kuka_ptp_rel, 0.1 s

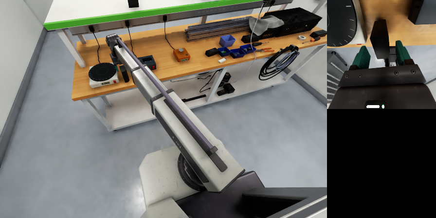R joints -16 166 200 0 -90 7, 788 211 912, 0 0 -100, 15 -99 0, 65. Torso joints 625. Base. Camera 21 149 1492, 51 -16 -84, -30 -95 0

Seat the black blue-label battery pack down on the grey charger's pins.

GRIP(65.2)
SET_torso({t1 -9.9})
